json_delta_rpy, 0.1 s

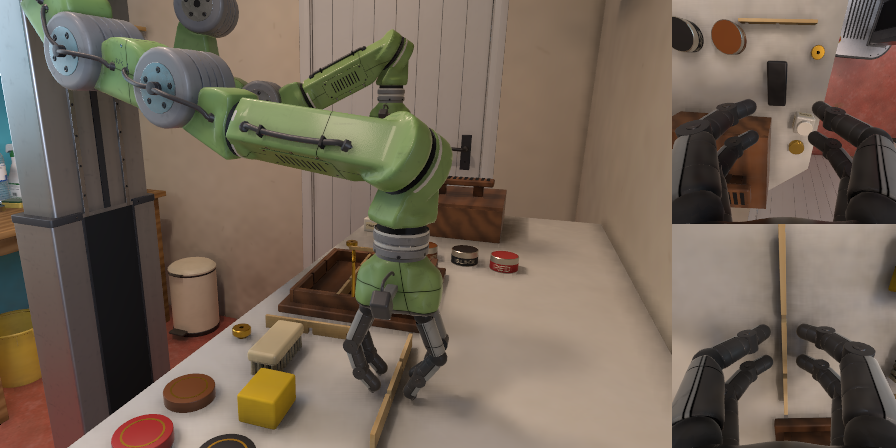R 650 -266 21, 0 0 -100, -100 -6 0, 25, tips 19 -21 147, 18 21 146, -18 21 147, -18 -20 146. L 479 300 174, 0 0 -100, -100 -6 0, 55, tips 18 36 147, 18 -36 146, -18 -36 146, -18 35 147. Base. Camera 763 -740 333, -36 90 -26, 93 37 0

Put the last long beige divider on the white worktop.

{"right": {"position": {"x": -0.1, "y": 0.5, "z": 3.9}}}
